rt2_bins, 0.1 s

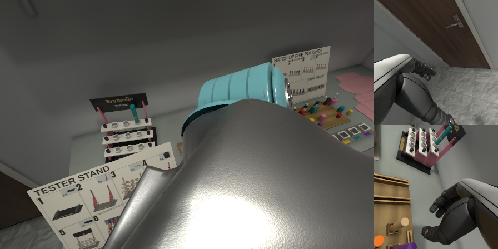R 65 -621 180, 1 -4 -100, 100 -3 1, 29, tips 15 25 124, 21 69 126, 4 69 125. L 443 235 552, 0 0 -100, -100 0 0, 96, tips 15 12 123, 21 -106 124, 4 -106 125. Base. Head -71 50. Camera 47 -73 750, 21 -61 -76, -95 -32 0

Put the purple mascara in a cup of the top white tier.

0 121 125 122 128 128 126 178 128 128 128 128 128 128 128 128 128 128 128 128 128 128 128 0 128 128 128 128 128 128 128 128 128 128 128 128 128 128
